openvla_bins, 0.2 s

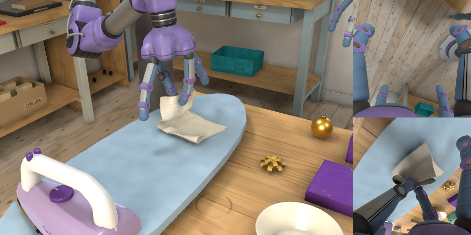R 1 -52 956, 16 91 39, 77 14 -63, 0, tips 0 -5 182, 121 0 175, 0 14 182, -121 0 174. L 575 -256 1164, 4 88 48, -76 34 -55, 195, tips 0 110 179, 110 0 179, 0 -110 179, -110 0 179. Camera 551, -4 -88 -48

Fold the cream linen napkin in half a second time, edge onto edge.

139 141 123 134 138 140 0 128 128 128 128 128 128 128 128 128 128 128 128 128 128 128 128 128 128 255 128 128 128 128 128 128 128 128 128 128 128 128
